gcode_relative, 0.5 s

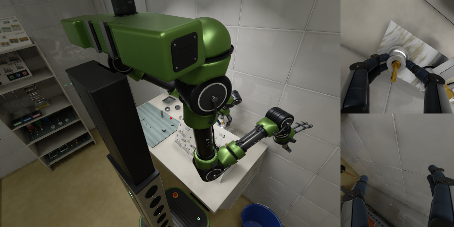R 539 -437 294, 78 -37 -50, 51 -9 86, 126, tips 0 -75 146, 12 74 147, -12 74 147. L 595 -10 102, 4 -8 -100, -41 91 -9, 33, tips 0 25 145, 12 -25 147, -12 -25 146. Base. Camera -224 -472 939, 48 63 -61, 73 -67 -12

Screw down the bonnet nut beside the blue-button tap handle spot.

T2 G91 G1 X0.9 Y-0.5 Z-1.5 A-0.1 B0.2 C-40.0 S18.1
